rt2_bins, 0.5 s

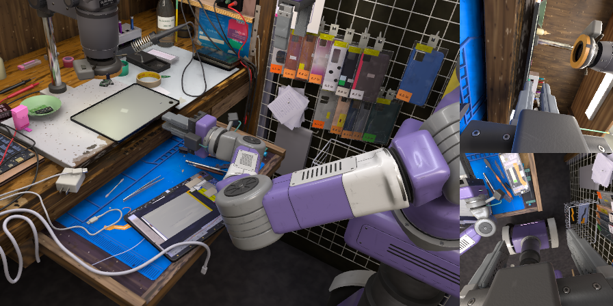R 438 -129 333, 0 0 -100, 0 -100 0, 94. L 639 57 113, 100 0 -2, 2 0 100, 14. Camera 87 770 698, 37 -71 -60, -85 -52 9

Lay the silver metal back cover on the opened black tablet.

0 128 128 128 128 128 128 0 162 129 114 128 128 128 217
